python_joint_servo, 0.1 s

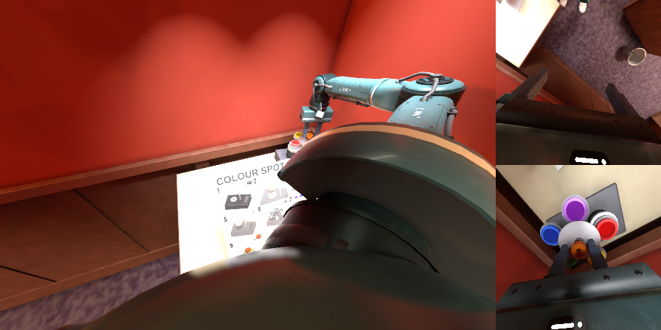R joints 70 100 -83 72 -84 80 -156, 264 -698 174, -2 -1 -100, 79 61 -2, 36. L joints 128 34 -94 85 -59 110 -124, 434 165 490, 0 0 -100, 0 100 0, 110. Torso joints 499. Base. Head -50 44. Camera 82 -63 580, 46 -55 -70, -77 -64 0
right.servo_j([1.223, 1.742, -1.453, 1.250, -1.460, 1.393, -2.730])
right.gripper.move(0.036)
left.servo_j([2.233, 0.593, -1.634, 1.484, -1.032, 1.913, -2.173])
left.gripper.move(0.110)
torso.move(0.499)
base.move(0.000, 0.000, 0.000)
head.move(-0.872, 0.772)

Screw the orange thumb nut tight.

right.servo_j([1.217, 1.744, -1.449, 1.253, -1.461, 1.390, -2.825])
